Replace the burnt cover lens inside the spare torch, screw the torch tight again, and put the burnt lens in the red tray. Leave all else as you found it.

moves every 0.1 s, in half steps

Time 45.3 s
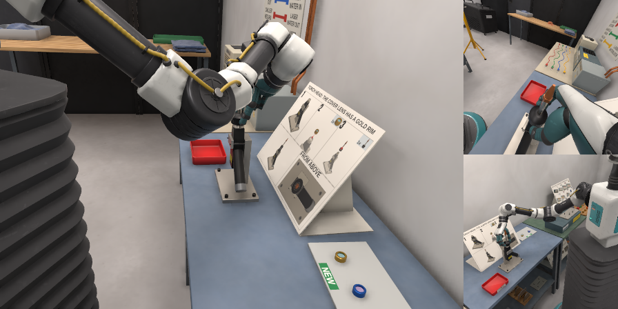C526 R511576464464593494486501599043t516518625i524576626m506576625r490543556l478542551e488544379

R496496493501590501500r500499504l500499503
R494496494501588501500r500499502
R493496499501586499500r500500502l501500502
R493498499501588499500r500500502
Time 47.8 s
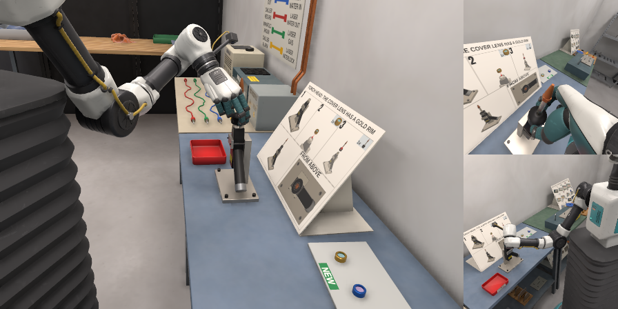C526 R508576465533593518549500413037t515520625i524573626m506572625r490540566l479539559e440559415

R499498499500494500500t500500499i500499500m500495500
R499498499500484500500t500506499i499495499m500498499
R499496499500468500500t501517497i499491498m500494498r500500497l500501498
R500496497500444500500t502525494i499487497m500491497l501500497
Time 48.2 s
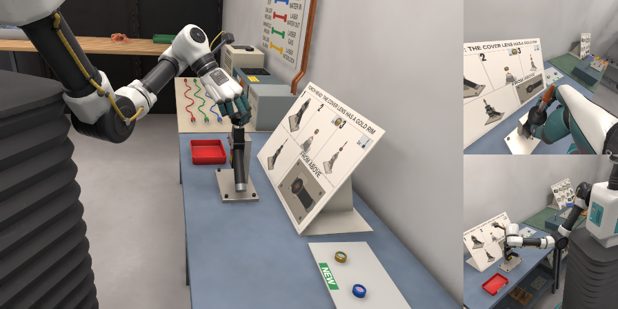C526 R508576465529593523563500422035t515522624i524572626m506571625r490540565l479539558e439561412

R503498494500420500500t502526492i498485496m500488496r500500497l501501497
R506498494501400499500i498485496r500500497l501501498
R507498496501392499500r500500497l500500498
R509496497500392500500t503525493r500500497l500500498
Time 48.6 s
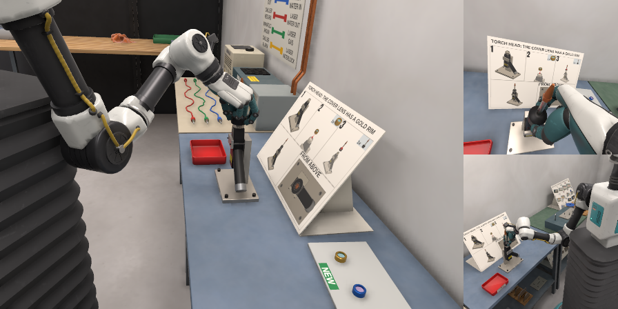C526 R509576464506593537599500483033t515523624i524572626m506570625r490540561l479540555e442568392

R507496499500398500500r500500497l500500498
R507498501500404500500
R506498503500408500500r500501497l500501498
R503498503500412500500
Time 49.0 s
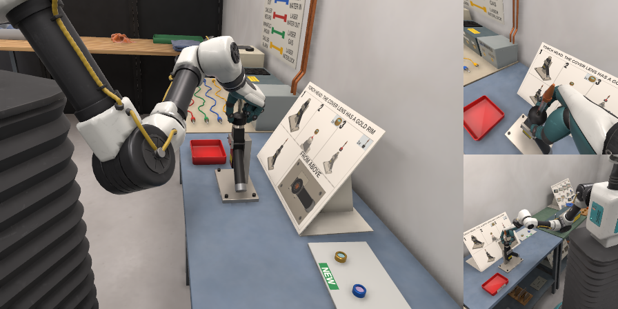C526 R510576464481593532586500551033t515522624i524571625m506570625r490540558l479540553e465562368

R501498504501414501500
R501498504500414503500r500501499l500501499
R503498506499416501500
R501498507500418500500
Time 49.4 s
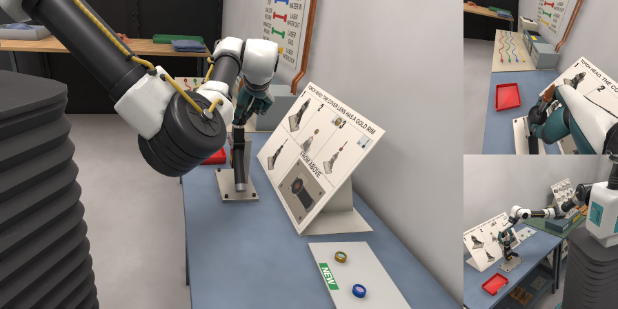C526 R510576464466593514540501592033t515523624i524572625m506571625r490541557l478542551e484547361

R500498506501418501500t503524493r499501499
R499500507501414501500
R497500508500408500500
R496498507500406500500
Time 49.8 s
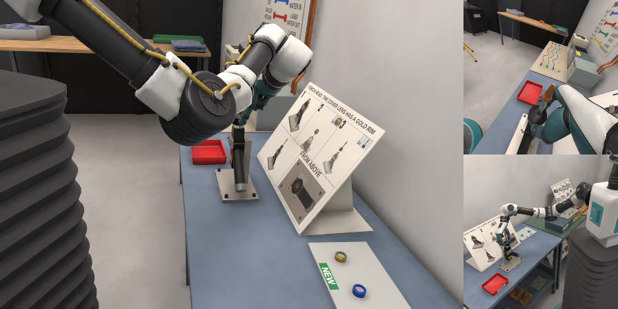C526 R511576465464593492478500598033t515523624i524572625m506571625r490542556l478542551e488544379

R493498507500408500500
R491498506500418500500
R493496501500444500500
R494496500499468499500
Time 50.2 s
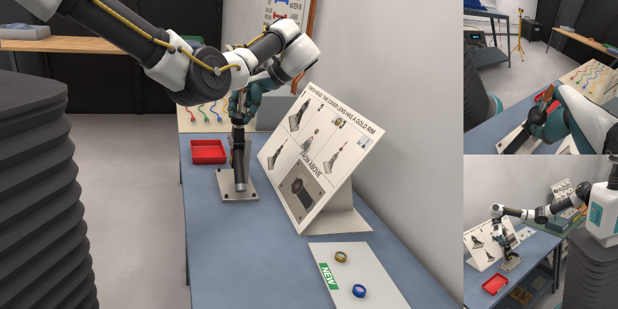C526 R511576465471593476434499575033t515522624i524571625m506570625r490542556l478542551e485537405

hold
hold
Rt502524493i499487497m500491497r500501500
R497496497500502500500t501512498i499494499m500495499
R497496497500508500500t501500500i500501500m500500501r500499500
